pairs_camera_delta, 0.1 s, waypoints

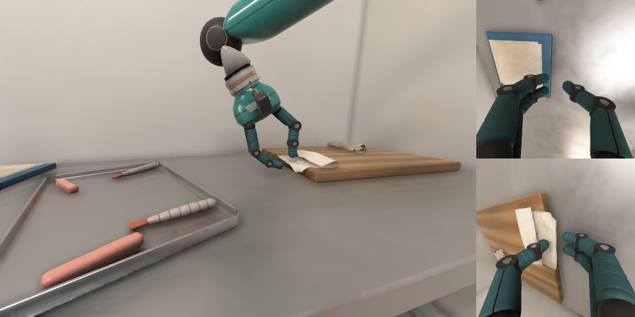R 91 -6 377, 51 82 24, -85 53 0, 21, tips 0 -19 145, 12 19 146, -12 19 147. L -423 -20 203, -6 92 40, 29 40 -87, 21, tips 0 20 145, 12 -19 147, -12 -18 147. Base. Head -18 12. Camera 957, 0 -98 -21

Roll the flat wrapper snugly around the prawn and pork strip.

R: position x=+6 y=+7 z=+3 rotation rx=+0.0 ry=+0.8 rz=-0.3 grip=+1 thumb thumb_x=+0 thumb_y=+0 thumb_z=+0 index index_x=+0 index_y=+0 index_z=+0 middle middle_x=+0 middle_y=+0 middle_z=-1 | L: position x=+0 y=+0 z=+0 grip=+1 thumb thumb_x=+0 thumb_y=+0 thumb_z=+0 index index_x=+0 index_y=+0 index_z=+0 middle middle_x=+0 middle_y=+0 middle_z=+0 | base forward=+0 left=+0 turn_left=+0.0
